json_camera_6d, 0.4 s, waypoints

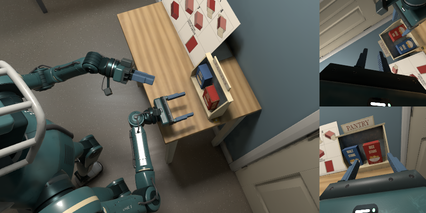R 106 -8 1102, 94 -30 13, 33 89 -32, 81. L -32 -93 961, 96 28 3, 8 -37 93, 30. Base. Camera 1935, 0 -34 -94
{"right": {"position": [0.106, -0.008, 1.102], "rotation": [0.019, -0.345, -0.938, 0.329, 0.888, -0.320], "gripper": 0.081}, "left": {"position": [-0.032, -0.093, 0.961], "rotation": [-0.271, 0.886, 0.377, 0.077, -0.371, 0.926], "gripper": 0.030}, "base": [0.000, 0.000, 0.000]}

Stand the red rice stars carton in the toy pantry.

{"done": true}
